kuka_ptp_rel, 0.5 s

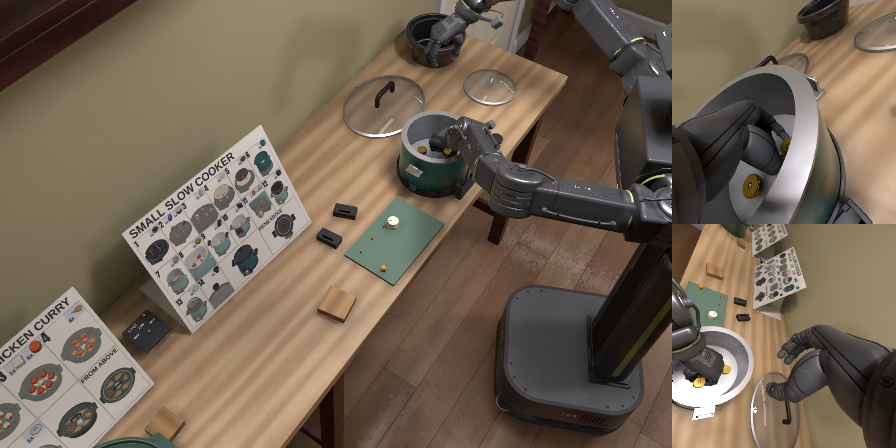R joints 114 52 -92 94 97 -70 15, 563 -200 320, -1 0 -100, 87 49 0, 35, tips 13 15 104, 20 63 105, 5 63 105, -8 34 55, -18 33 50. L joints 97 6 -114 85 77 -34 54, 515 -138 68, -14 -13 -98, -76 65 2, 11, tips 11 -23 104, 13 -56 105, 5 -37 59, -8 -34 53, -18 -34 47. Torso joints 734. Base. Camera 568 1145 1399, 12 -59 -80, -98 -19 0

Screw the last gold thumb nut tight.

R: GRIP(35.6)
L: GRIP(0.0)
L: SET_thumb({thumb_x -3.8, thumb_y -5.8, thumb_z 0.1})
L: SET_index({index_x 3.3, index_y 3.6, index_z -0.6})
